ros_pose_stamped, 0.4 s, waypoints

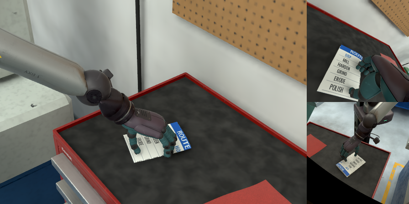R 423 -284 17, 2 -6 -100, 25 -97 6, 55, tips 15 14 124, 21 84 126, 4 84 127, -12 81 122, -28 83 109. Camera -317 -375 720, 79 9 -60, 12 -99 1
pose: {position: {x: 0.4228, y: -0.2839, z: 0.0166}, orientation: {x: 0.991, y: 0.128, z: 0.004, w: 0.032}}
gripper: {position: 0.0548}
thumb: {thumb_x: 0.0149, thumb_y: 0.0138, thumb_z: 0.1241}
index: {index_x: 0.0209, index_y: 0.0836, index_z: 0.1258}
middle: {middle_x: 0.0043, middle_y: 0.0835, middle_z: 0.1267}
ring: {ring_x: -0.0124, ring_y: 0.0809, ring_z: 0.1219}
little: {little_x: -0.0277, little_y: 0.0835, little_z: 0.1095}

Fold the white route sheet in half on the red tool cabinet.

pose: {position: {x: 0.4240, y: -0.2858, z: 0.0141}, orientation: {x: 0.985, y: 0.142, z: 0.010, w: 0.098}}
gripper: {position: 0.0725}
thumb: {thumb_x: 0.0162, thumb_y: -0.0005, thumb_z: 0.1244}
index: {index_x: 0.0209, index_y: 0.0867, index_z: 0.1257}
middle: {middle_x: 0.0040, middle_y: 0.0879, middle_z: 0.1254}
ring: {ring_x: -0.0125, ring_y: 0.0877, ring_z: 0.1219}
little: {little_x: -0.0277, little_y: 0.0898, little_z: 0.1094}
